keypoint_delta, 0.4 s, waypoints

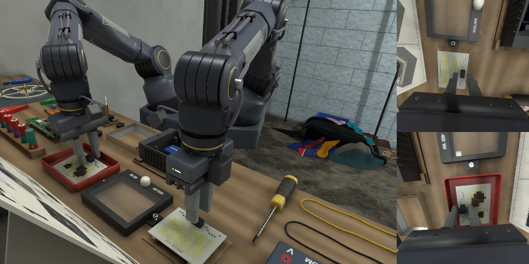R -244 336 543, 6 100 8, -62 10 -78, 26. L 15 312 347, 0 100 0, 62 0 79, 24. Base. Camera 1163, 2 43 90, 100 -5 0

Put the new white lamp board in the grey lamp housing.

R500491500497501497502500504 L500520500485500481514500518 B500500500
